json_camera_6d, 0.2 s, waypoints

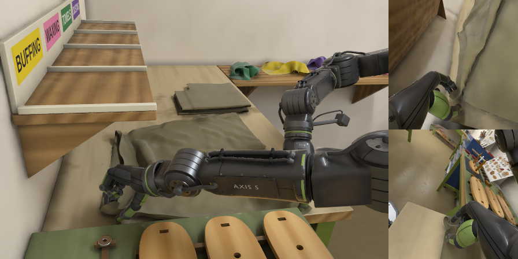R 240 160 748, -5 89 44, -6 44 -90, 15, tips 15 27 125, 15 69 126, 6 43 74, -10 40 66, -21 39 60. L -163 164 680, -55 78 30, 52 60 -61, 31, tips 15 -23 124, 24 -70 125, 6 -68 125, -10 -40 67, -22 -40 59. Base. Camera 477, 5 -90 -44
{"right": {"position": [0.240, 0.160, 0.748], "rotation": [0.997, 0.074, -0.034, -0.063, 0.441, -0.895], "gripper": 0.015, "thumb": [0.015, 0.027, 0.125], "index": [0.015, 0.069, 0.126], "middle": [0.006, 0.043, 0.074], "ring": [-0.010, 0.040, 0.066], "little": [-0.021, 0.039, 0.060]}, "left": {"position": [-0.163, 0.164, 0.680], "rotation": [0.650, 0.179, 0.738, 0.522, 0.600, -0.606], "gripper": 0.031, "thumb": [0.015, -0.023, 0.124], "index": [0.024, -0.070, 0.125], "middle": [0.006, -0.068, 0.125], "ring": [-0.010, -0.040, 0.067], "little": [-0.022, -0.040, 0.059]}, "base": [0.000, 0.000, 0.000]}

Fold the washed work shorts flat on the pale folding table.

{"right": {"position": [0.240, 0.161, 0.748], "rotation": [0.997, 0.074, -0.034, -0.063, 0.441, -0.895], "gripper": 0.004, "thumb": [0.015, 0.033, 0.125], "index": [0.016, 0.060, 0.126], "middle": [0.006, 0.044, 0.075], "ring": [-0.010, 0.041, 0.066], "little": [-0.021, 0.039, 0.060]}, "left": {"position": [-0.163, 0.165, 0.680], "rotation": [0.651, 0.180, 0.737, 0.522, 0.600, -0.607], "gripper": 0.019, "thumb": [0.015, -0.028, 0.124], "index": [0.024, -0.063, 0.125], "middle": [0.006, -0.060, 0.125], "ring": [-0.010, -0.040, 0.067], "little": [-0.021, -0.040, 0.058]}, "base": [0.000, -0.001, 0.000]}
